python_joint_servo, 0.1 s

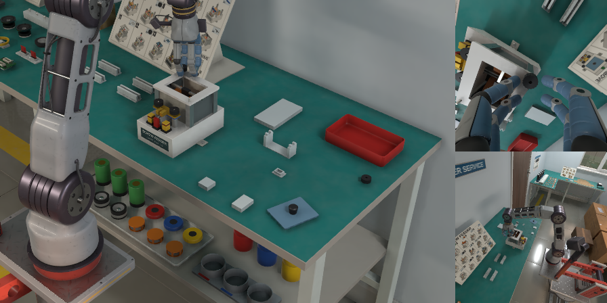R joints -10 14 96 -4 69 -21, 825 74 153, 4 -6 -100, 85 53 0, 34, tips 19 -25 147, 18 25 146, -18 25 147, -18 -25 147. Torso joints 156. Base. Camera -389 -1053 1100, 62 51 -59, 64 -76 2
arm.servo_j([-0.175, 0.236, 1.669, -0.067, 1.209, -0.360])
arm.gripper.move(0.034)
arm.move_thumb(0.019, -0.025, 0.147)
arm.move_index(0.018, 0.025, 0.146)
arm.move_middle(-0.018, 0.025, 0.147)
arm.move_ring(-0.018, -0.025, 0.147)
torso.move(0.156)
base.move(0.000, 0.000, 0.000)

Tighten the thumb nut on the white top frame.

arm.servo_j([-0.175, 0.236, 1.669, -0.060, 1.198, -0.545])
arm.move_middle(-0.018, 0.025, 0.146)
arm.move_ring(-0.018, -0.024, 0.146)
